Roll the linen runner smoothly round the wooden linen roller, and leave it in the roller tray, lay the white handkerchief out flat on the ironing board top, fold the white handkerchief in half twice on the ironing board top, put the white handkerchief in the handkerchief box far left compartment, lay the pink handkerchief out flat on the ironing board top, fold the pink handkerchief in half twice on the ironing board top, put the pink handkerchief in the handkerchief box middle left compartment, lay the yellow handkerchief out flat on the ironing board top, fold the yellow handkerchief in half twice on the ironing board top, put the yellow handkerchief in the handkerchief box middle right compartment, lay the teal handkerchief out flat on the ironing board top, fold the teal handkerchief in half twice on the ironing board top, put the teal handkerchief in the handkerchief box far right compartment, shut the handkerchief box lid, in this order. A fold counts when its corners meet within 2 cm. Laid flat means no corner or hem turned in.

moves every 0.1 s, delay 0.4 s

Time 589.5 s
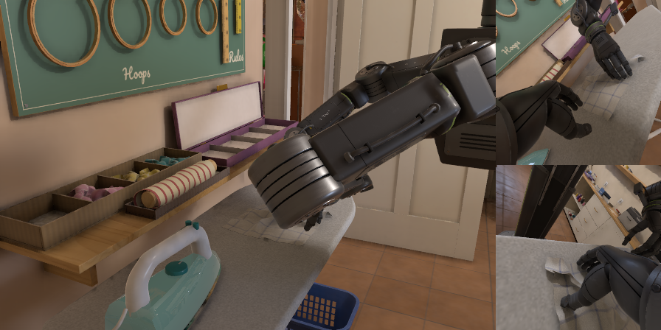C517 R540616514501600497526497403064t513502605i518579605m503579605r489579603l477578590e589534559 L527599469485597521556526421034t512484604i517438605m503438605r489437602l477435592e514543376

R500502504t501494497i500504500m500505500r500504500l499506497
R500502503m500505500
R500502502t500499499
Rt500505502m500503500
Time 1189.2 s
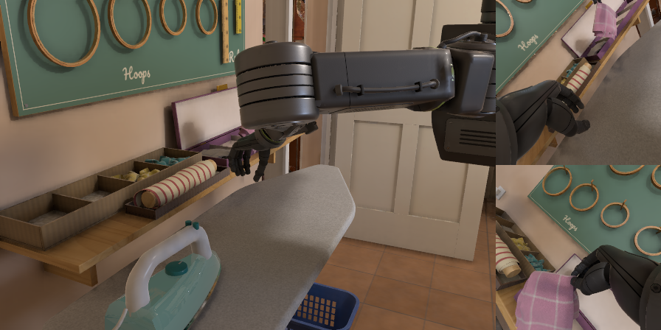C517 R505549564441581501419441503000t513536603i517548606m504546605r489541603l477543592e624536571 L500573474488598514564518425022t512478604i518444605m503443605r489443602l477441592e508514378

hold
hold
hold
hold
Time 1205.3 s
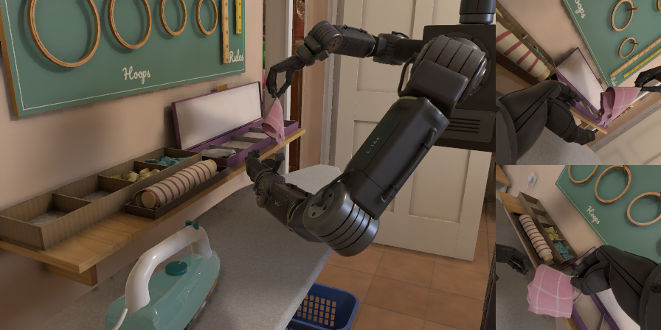C517 R518541551479598500402479499000t513537603i517548606m503546605r489541603l477543592e610513598 L511578526545485588589502455056t512495604i518426605m503426605r489426602l477424591e536571408

hold
hold
R500503499 L500499496495502503500t500499500i500501500r500502500l500502500
R498506499 L500497493489503507500t501494500i500503500m500501500r500503500l500503500
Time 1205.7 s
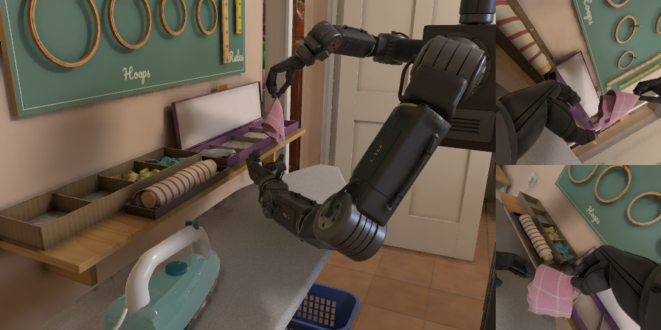C517 R518541552479598500402479499000t513537603i517548606m503546605r489541603l477543592e610513598 L512579528540470586591500458056t512495604i518426605m503426605r489426602l477424591e541577414

R497509498 L499495490485505510500t500497500m500502500r500502500l500502500
R496510498500500501500 L498494489483505511500t500496500r500503500l500503500
R495511498 L498494489482506512500t501490500i500506500m500504500l500502500
R495511498 L498494489481506512500t500497500i500504500m500504500r500504500l500503500
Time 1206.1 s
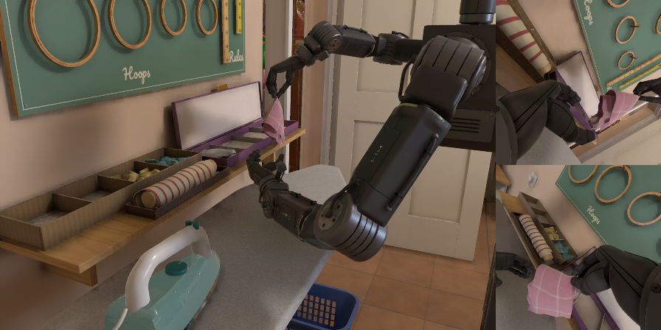C517 R518542552479598500402479499000t513537603i517548606m503546605r489541603l477543592e610513598 L512579528541472587590500457055t512495604i518427605m503426605r489427602l477426592e542577414

R496511498500500501500 L498494489481506512500t500496500m500502500
R496511497 L498495489481506512500t500492499i500505500m500504500r500504500l500503500
R496512497500500501500 L498496489482506512500t500501500i500501500m500501500r500502500
R496512498 L498496489482506512500t500496500i500503500m500502500r500503500l500503500
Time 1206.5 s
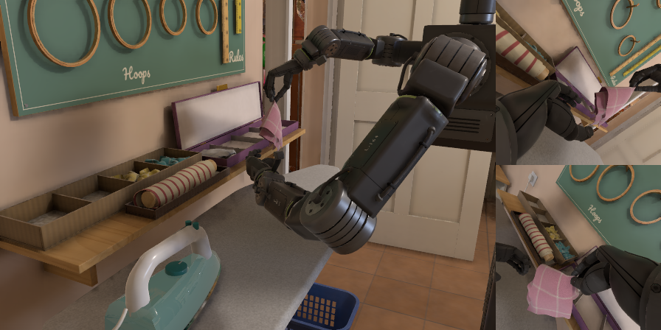C517 R516545551478598500402478499000t513537603i517548606m503546605r489541603l477543592e609515598 L511578525548492588588502452044t513487604i518432605m503430605r489430602l477429592e535570408

R496513499500500501500 L498497489481506512500t500503500i500501500m500503500
R497514499500500501500 L497497489481506512500t500500501i500503500r500503500l500503500
R497514499 L497496490481506512500t500499500i500501500m500501500
R497514498500500502500 L497496490481506512500t500492499i500504500m500501500r500503500l500503500
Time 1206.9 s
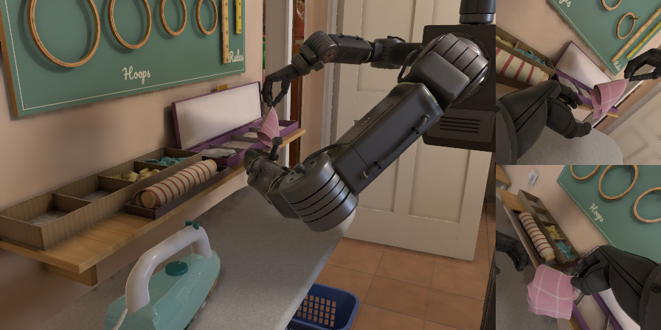C517 R515548550478597500403478499000t513537603i517548606m503546605r489541603l477543592e607517597 L511577522552515584584503447037t513483604i518435605m503433605r489434602l477432592e526558403

R497514498 L498496491481506512500t500499500i500501500m500501500
R497515497 L497496490481506512500t500494499i500504500m500503500
R497515498 L497496490482505513500t500503500i500501500m500502500
R497516497500500501500 L496496489483505514500t500502500i500500501m500503500
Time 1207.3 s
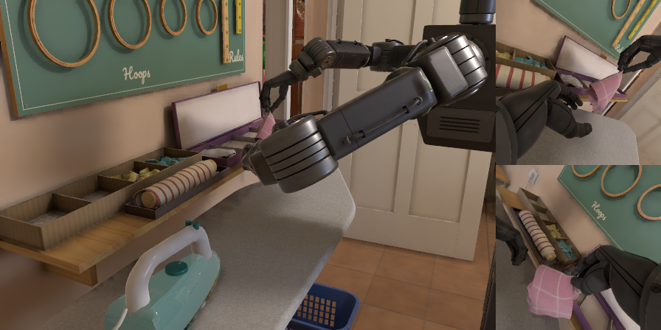C517 R513552550477597500403477499000t513537603i517548606m503546605r489541603l477543592e607519597 L510576519554537575581502441034t513483605i518437605m503435605r489437603l477435592e518542402

R498517497 L496496489484505516500i500499500
R498517496 L496497489485505516500
R497519496500500501500 L496497489485505516500
R496520496 L496498489485505516500
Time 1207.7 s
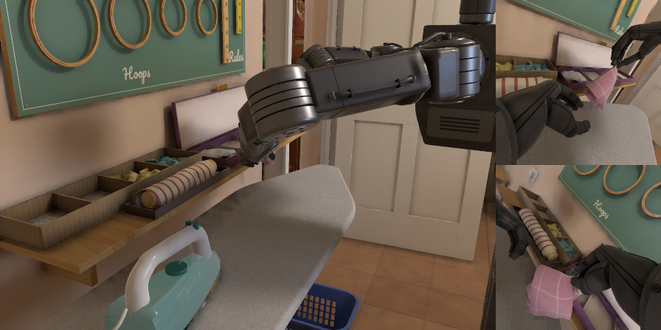C517 R512556550476597499403476499000t513537603i517548606m503546605r489541603l477543592e606522596 L509576516552557563577500436028t513480604i518441605m503438605r489438602l477437592e511524405

R495521496500500502500 L496498488485505516500
R495520496e495509496 L497498488485505516500
R496519496 L497497488485505516500
R496519496 L498497488485505516500
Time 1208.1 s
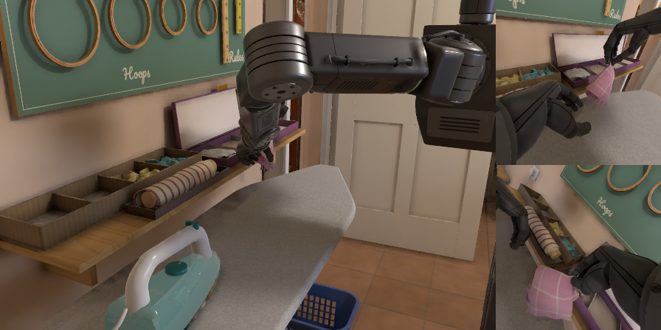C517 R511561549475597499403475499000t513537603i517548606m503546605r489541603l477543592e605525595 L507575512544574551574503432030t513482604i518440605m503439605r489438602l477437592e510509409

R497519497500500501500 L498497489486505516500e505469517
R498519497 L499498491486505516500e505476515
R499518497 L500499493485505516500e504481515
R500517497500500502500 L501500494486505515500e503484516
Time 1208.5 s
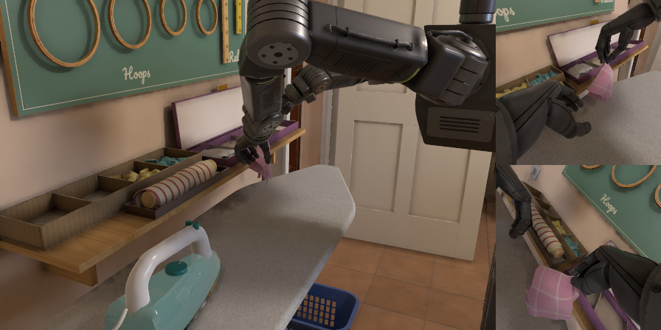C517 R509567548474596499404474499000t513537603i517548606m503546605r489541603l477543592e604528594 L506575508533587536569504428030t513482604i518440605m503439605r489438602l477437592e510497413

R501516498500500503500 L501501495488505512500e501489512
R503515498500500504500 L502502496492504509500e500495507
R506514497500500504500 L502503496494504507500e499501502
R508512495500500504500 L503505496496504505500e498505499
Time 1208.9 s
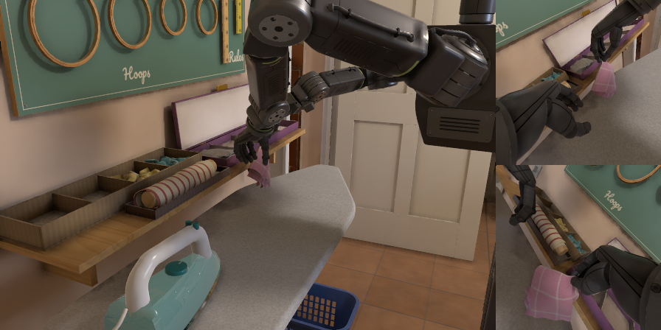C517 R508573547473596499404473499000t513537603i517548606m503546605r489541603l477543592e603532593 L505574505518596521565504424030t513482604i518440605m503439605r489438602l477437592e512489418

R510511494500500504500 L502506496497503505500e498507498
R512511493500500504500 L502507497497503504500e497509498
R513512493500501505500 L502507498498503503500e497510498
R514513493500501506500 L502507499498504502500e497510497
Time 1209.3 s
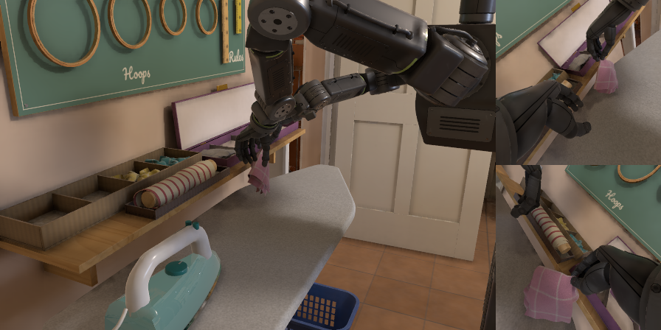C517 R508577546470595499405470499000t513537603i517548606m503546605r489541603l477543592e604535593 L505575504509599512561504421030t513482604i518440605m503439605r489438602l477437592e512487420

R514513493500502506500 L501507499499504502500e497510497
R514513493500502506500 L501507499499504501500e497510496
R516512491500502507500 L501506499500504501500e498510496
R517511491500501507500 L502507499500504501500e498510496
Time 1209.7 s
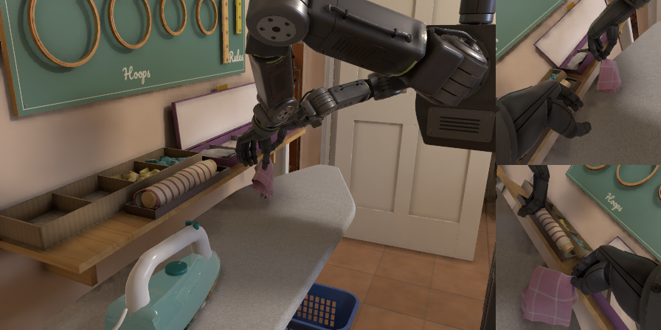C517 R512581544464593500407464500000t513537603i517548606m503546605r489541603l477543592e608540592 L505577503505600508558503418030t513482604i518440605m503439605r489438602l477437592e511490420

R519511490500501507500 L501507499500504501500e498510496
R519512489500501507500 L501507500500504501500e498510497
R520514488500502506500 L501507500500504501500e498511497
R520516487500502506500 L501507499500504501500e498511496
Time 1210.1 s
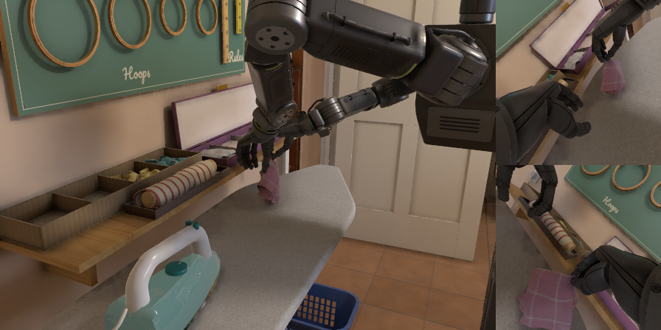C517 R515584542459591500409459501000t513537603i517548606m503546605r489541603l477543592e611545592 L505578503505600507555503416030t513482604i518440605m503439605r489438602l477437592e510492419

R520516487500502506500 L502506499e498511496
R520516487500502507500 L502506499499503501500e498510496
R521516487500501507500 L502506499499503501500e498510497
R521517489500501507500 L502506499499504501500e499510497
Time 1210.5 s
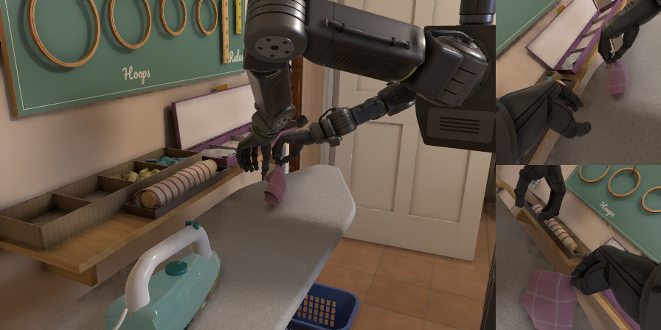C517 R521588539453588501412453503000t513537603i517548606m503546605r489541603l477543592e616550591 L505580503504600507551504414030t513482604i518440605m503439605r489438602l477437592e510495418

R521517490500501507500 L502506500e499510496
R520517490500502507500 L502507500500503500500e499510497
R519516490501502506500 L502506500500503500500e499509498
R519517490501502506500 L502506499499504500500e499508499
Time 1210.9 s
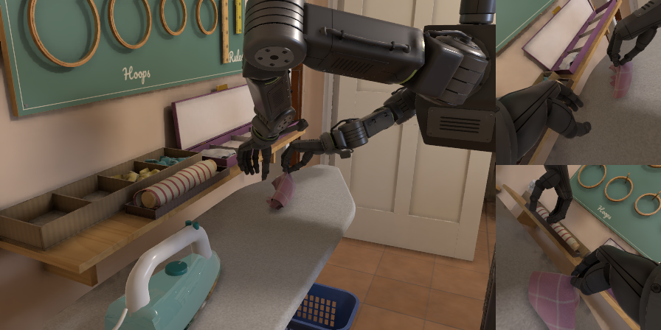C517 R527592535447585502416447504000t513537603i517548606m503546605r489541603l477543592e621556588 L505582502503600506548504412030t513482604i518440605m503439605r489438602l477437592e509498417

R519518491501502505500 L503507499e499508500
R519518491500502505500 L503507500498504500500e498508501
R519518491500502505500 L504507501e498508501
R518517490500501505500 L504507501498504501500e498508502
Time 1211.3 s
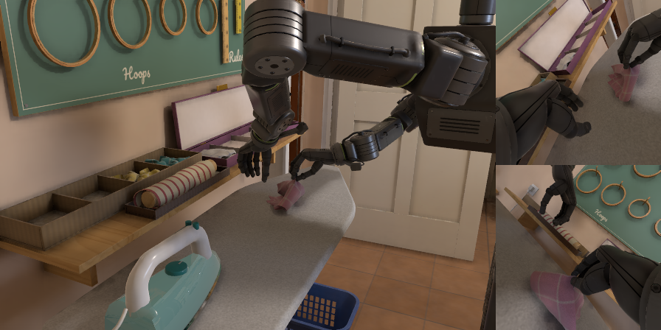C517 R532597532441581503419441505000t513537603i517548606m503546605r489541603l477543592e627562586 L506584503503600505545503411030t513482604i518440605m503439605r489438602l477437592e509501416

R518516489500501505500 L503508501e498508502
R518514489501501505500 L503507502498503500500e498508503
R517513490501502504500 L502507502499503500500e499508502
R517513490500502503500 L503507502499504501500e499509501
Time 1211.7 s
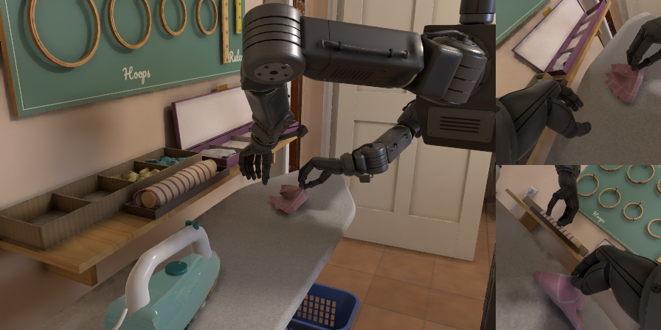C517 R538602530437577505423437507000t513537603i517548606m503546605r489541603l477543592e631566583 L506586503503600503541502409030t513482604i518440605m503439605r489438602l477437592e508503416

R517513490500502503500 L502506502e499510500
R516512490 L503506502500504502500e499511500
R516512490501501503500 L503507502e499511500
R516512491500502503500 L503507501500503502500e500511500
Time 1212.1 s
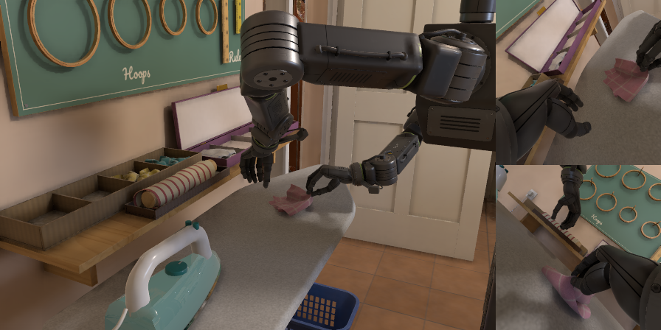C517 R543607527433574506426433508000t513537603i517548606m503546605r489541603l477543592e636570579 L507588503503600501538500407030t513482604i518440605m503439605r489438602l477437592e508507417

R516511491e507508493 L503507501499503502500e499509501
R515510492500502502500 L503507501499503502500
hold
R506505497
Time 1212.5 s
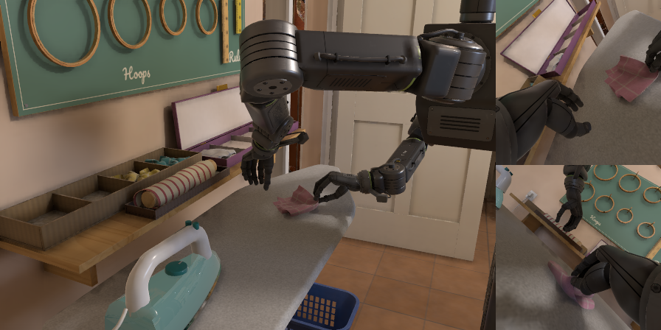C517 R547609524431572507428431508000t513537603i517548606m503546605r489541603l477543592e638571577 L507590504502600501535500406030t513482604i518440605m503439605r489438602l477437592e508509417

L501502500500501500500
hold
hold
hold
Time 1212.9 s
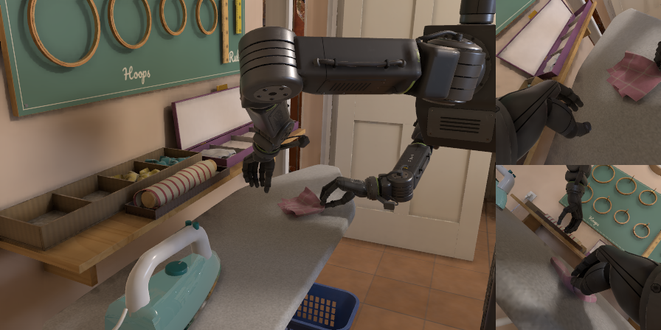C517 R551612522430571509430430510000t513537603i517548606m503546605r489541603l477543592e640574575 L508591504500600500532500405030t513482604i518440605m503439605r489438602l477437592e507511417

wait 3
R501501500
hold
hold
R501501500 L510500518496503502500t500502500i500498500m500498500r500499500l500498500
L518500536492506504500t500503500i500497500m500497500r500497500l500497500
L526501551489509506500t500504500i500496500m500496500l500497500
L527502555487510507500m500498500e499489580
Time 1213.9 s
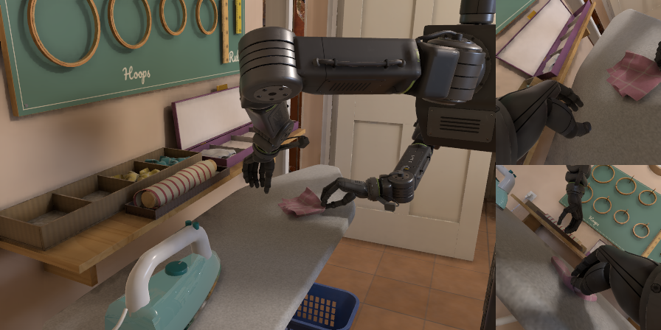C517 R551612522430571509430430510000t513537603i517548606m503546605r489541603l477543592e640574575 L508592504500600500532500405030t513482604i518440605m503439605r489438602l477437592e507511417

L527504553487510508500t500504500i500497500m500497500r500497500l500497500e505489580
L525507548486510508500
L522509543487510508500t500504500i500496500m500496500r500496500l500496500
L520510539487510508500t500502500i500498500m500498500l500498500e517504562
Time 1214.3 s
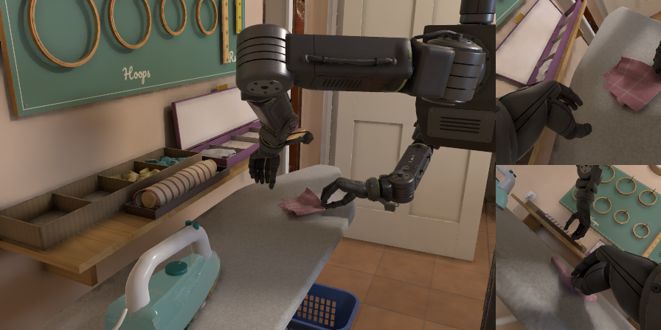C517 R551612522430571509430430510000t513537603i517548606m503546605r489541603l477543592e640574575 L512592514496600492526494404036t513485604i518436605m503436605r489436602l477434592e506510428

L517512533487510507500t500504500i500496500m500496500r500496500l500497500e516512550
L515514528487510507500l500497500e515520541
Re500501501 L513520522e512529530
L511526517495504503500e509536520
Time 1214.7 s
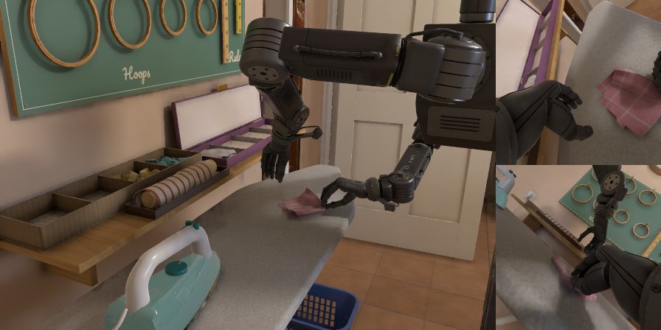C517 R551612522430571509430430510000t513537603i517548606m503546605r489541603l477543592e640573575 L519594529487597478517481403043t512489604i518433605m503433605r489432602l477430592e508507452

L509531512498502502500e506541509
L506533508e505542504
L504528504
L502522502
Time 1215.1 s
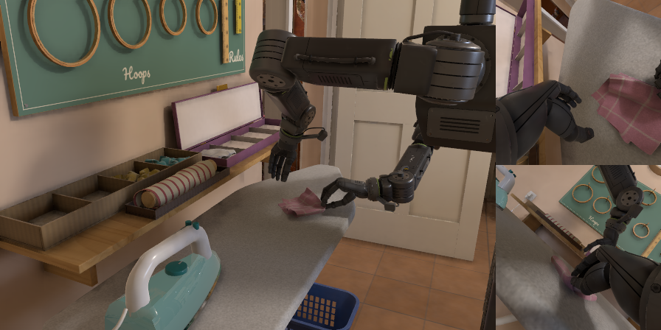C517 R551612522430571509430430510000t513537603i517548606m503546605r489541603l477543592e640574575 L523598537478592468509469405049t512492604i518430605m503430605r489429602l477427592e513512466

L502515501
L502511500
hold
L501504499
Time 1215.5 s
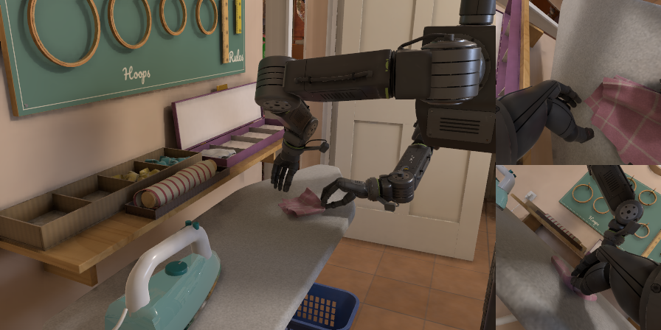C517 R551613522430571509430430510000t513537603i517548606m503546605r489541603l477543592e640574575 L525607540477591467509468406049t512492604i518430605m503430605r489429602l477427592e515524469

hold
hold
hold
hold
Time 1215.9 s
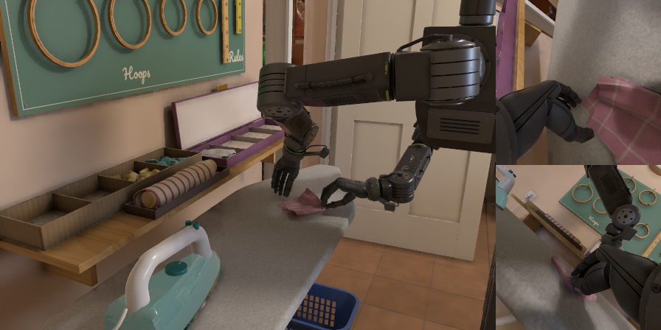C517 R551612522430571509430430510000t513537603i517548606m503546605r489541603l477543592e640574575 L525611540477592467509468406049t512492604i518430605m503430605r489429602l477427592e515528470

L501502498
L502504496
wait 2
L501502498
hold
L500502499
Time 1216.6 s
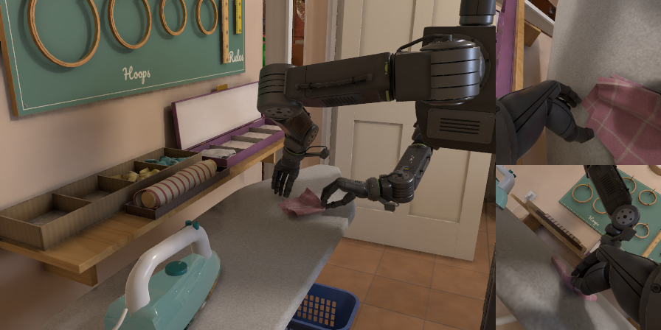C517 R551612522430571509430430510000t513537603i517548606m503546605r489541603l477543592e640574575 L525611540477592467509468405049t512492604i518430605m503430605r489429602l477427592e515528470

L500502499
hold
L501502499
L500502497
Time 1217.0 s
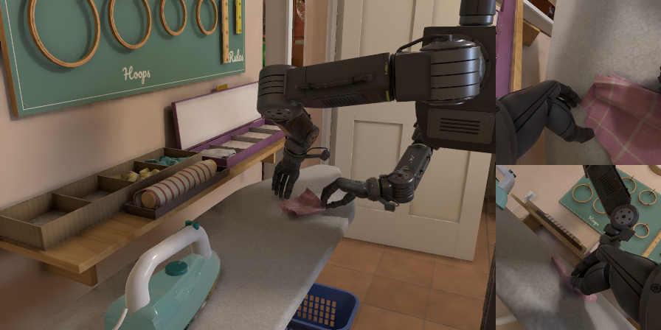C517 R551612522430571509430430510000t513537603i517548606m503546605r489541603l477543592e640574575 L525612539477592467509468405049t512492604i518430605m503430605r489429602l477427592e515529469

L499502495
L498502493
L497502492
L497502491
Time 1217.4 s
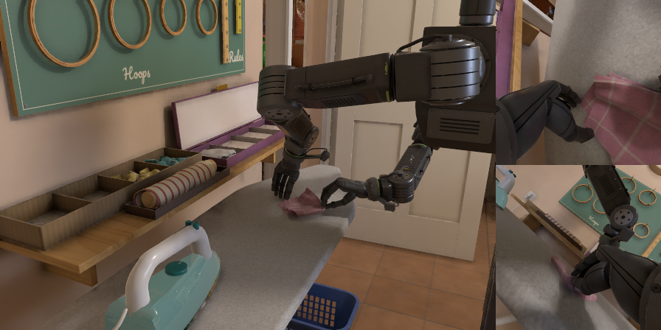C517 R551612522430571509430430510000t513537603i517548606m503546605r489541603l477543592e640574575 L525612539477592467509468405049t512492604i518430605m503430605r489429602l477427592e515529469

L497502491
L497501491
L497502491
L497502491
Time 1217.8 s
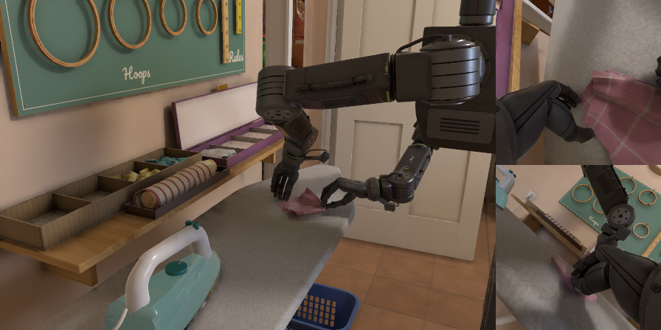C517 R551612522430571509430430510000t513537603i517548606m503546605r489541603l477543592e640574575 L524613538477592467509468405049t512492604i518430605m503430605r489429602l477427592e515529468

L497501491
L497501491
L497502491
hold
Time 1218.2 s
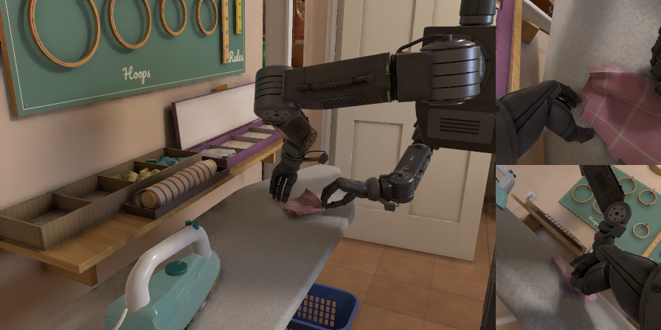C517 R551612522430571509430429510000t513537603i517548606m503546605r489541603l477543592e640574575 L523613535477592468509469405050t512492604i518429605m503430605r489429602l477427592e514529466

hold
hold
hold
L500496499
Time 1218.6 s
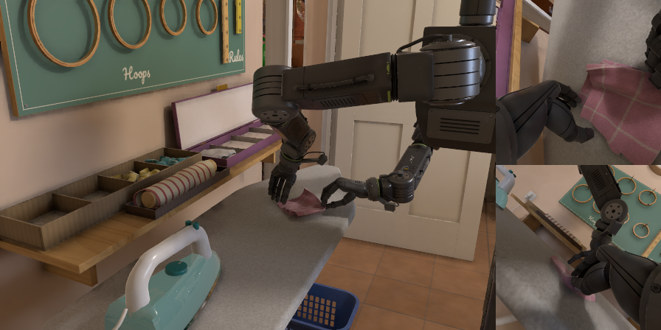C517 R551612522430571509430429510000t513537603i517548606m503546605r489541603l477543592e640574575 L522613533477592468509469405050t512492604i518429605m503430605r489429602l477427592e512528463

L500493499500501500500t500498500i500503500m500502500r500502500l500503500
L500492501503505499500t501493500r500506500l500506500
L500494503507509499500t501487499i500506500m500503500l499506500
L499497506509513499500t500498500i500502500r500502500l499501500
L498499509511515499500t500498500i500502500m500502500r500504500l500503500
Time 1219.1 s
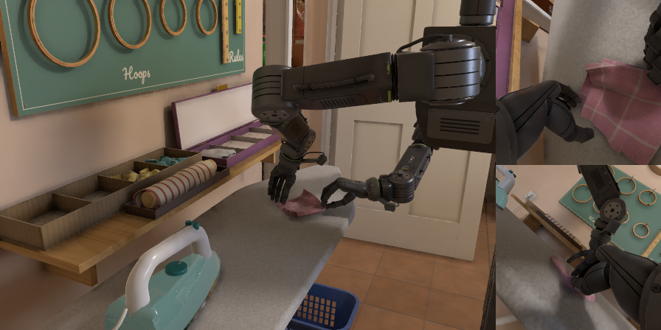C517 R551612522430571509430430510000t513537603i517548606m503546605r489541603l477543592e640574575 L522613532477592468509469405050t512492604i518429605m503430605r489429602l477427592e512528463

L498500509511516498500t500493499i500505499m500504499r500501500l500501500
L498501507512516498500t500499500i500504500m500505500r500502500l500503500
L499502503512516498500t500498500i500502500m500502500
L500503501512516497500t499502501i500501501m500501501r500502500
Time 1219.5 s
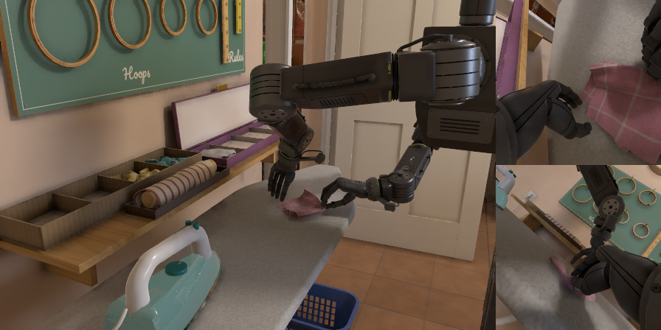C517 R551612522430571509430429510000t513537603i517548606m503546605r489541603l477543592e640574575 L522611534475594476500475403038t513484604i518434605m503433605r489434603l477432592e511527460

L501505499513516497500t500499500l500502500
L501506498512515497500t500492498i500505499m500503499
L501505498509511498500t500501500i500501500m500502500
Lm500502500
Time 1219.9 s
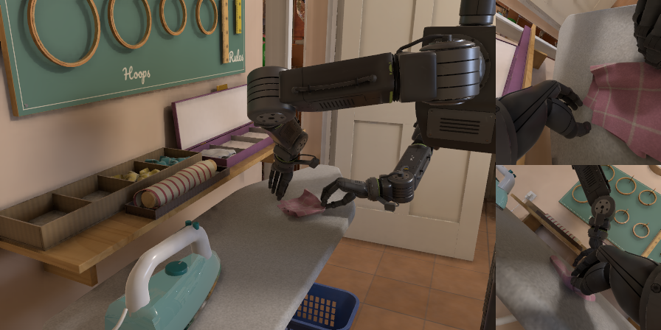C517 R551612522430571509430430510000t513537603i517548606m503546605r489541603l477543592e640574575 L521611537474596491482487402032t513482604i518438605m503436605r489436603l477435592e510528456

hold
hold
hold
hold
